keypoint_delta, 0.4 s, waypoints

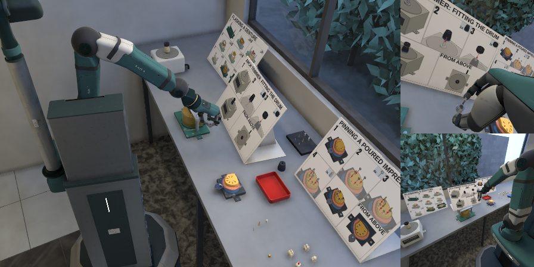R 46 989 1203, 5 98 18, 99 -3 -12, 22, tips 15 21 124, 16 71 126, 6 45 62. Base. Camera 1940, 0 66 75, 100 0 0

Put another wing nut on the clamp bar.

R470498561507499497478500508t502508499i501492498m500500500 B499500500
